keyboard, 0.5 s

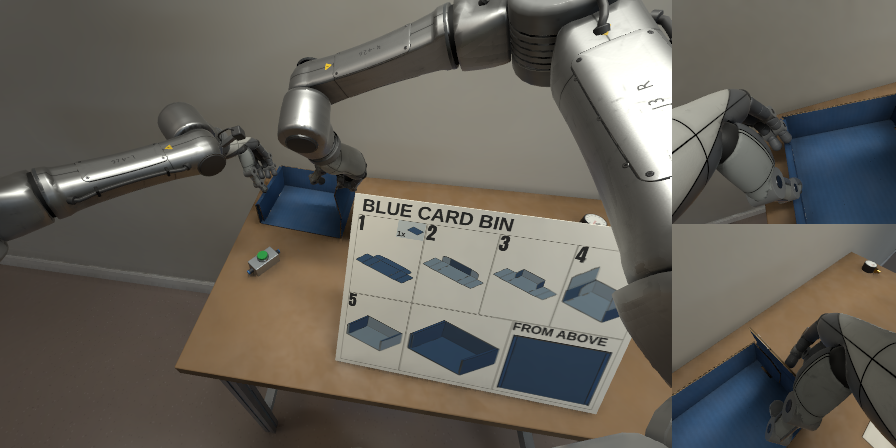R -2 447 545, -27 91 32, 95 20 23, 29, tips 14 19 122, 17 79 123, 7 47 80, -11 44 71. L -169 486 601, 40 91 -9, -8 -7 -99, 45, tips 14 -20 134, 25 -82 135, 7 -81 135, -11 -81 131. Base. Head -9 47. Camera 1407, 0 73 68, 100 0 0

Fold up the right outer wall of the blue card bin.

R> d39 r31 s10 k1 j1 x1 index 0 2 0 L> x6 thumb 1 1 0 index 0 1 0
